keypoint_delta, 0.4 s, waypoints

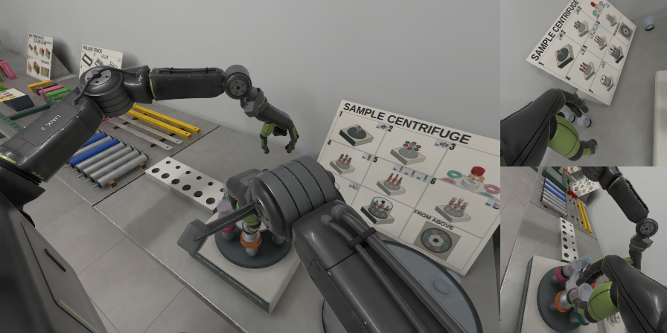R -14 346 283, 4 98 17, -43 -14 89, 22, tips 16 27 124, 24 62 125, 6 66 125, -10 43 56, -22 42 51. L 69 391 571, 0 100 0, -99 0 -14, 48, tips 15 -15 124, 24 -79 125, 6 -79 125, -10 -40 66, -22 -40 59. Base. Camera 550, -2 62 78, 100 3 0

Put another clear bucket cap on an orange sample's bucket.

R501508499493499513506503486t502531488i498486494m499483492r499500500l500500500 L500500500504500500495500499t500500500m500499500r500500499l500500500 B500500500
